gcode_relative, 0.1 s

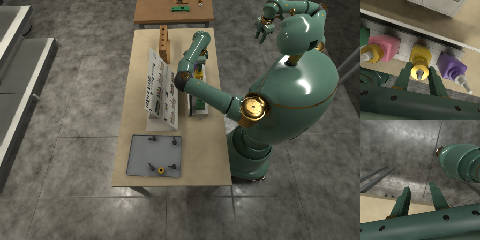R 361 -314 223, 0 0 -100, -94 35 0, 40. L 508 65 162, 0 0 -100, 77 -64 0, 35. Base. Camera -18 704 1071, 34 -30 -89, -70 -71 -3

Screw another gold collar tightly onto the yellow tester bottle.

T2 G91 G1 X0.1 Y-0.6 Z-2.7 A0.0 B0.0 C0.0 S29.9
